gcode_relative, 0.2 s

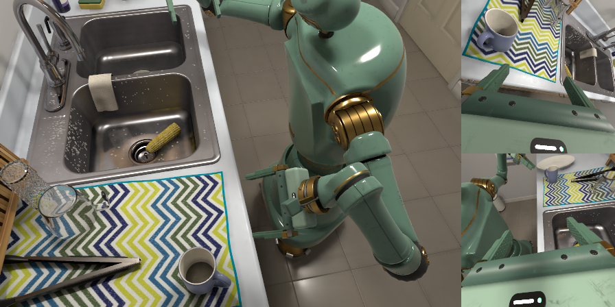R 450 -129 465, -8 85 -52, 99 10 2, 110. L 398 397 351, 71 -30 -64, -6 -93 37, 110. Camera 504 691 976, -10 -57 -82, -98 18 0

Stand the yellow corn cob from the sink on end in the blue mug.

T2 G91 G1 X27.3 Y-27.6 Z-13.1 A-7.2 B0.7 C-1.9 S110.0
